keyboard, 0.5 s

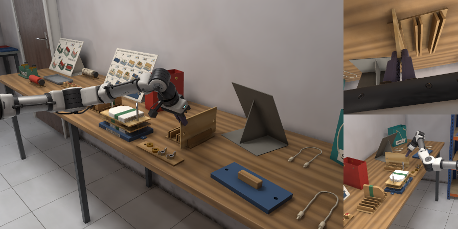R 43 431 1016, 38 85 38, -71 0 71, 6. Base. Camera 550, 0 37 93, 100 1 0

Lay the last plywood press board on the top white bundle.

> a2 r32 w1 x6
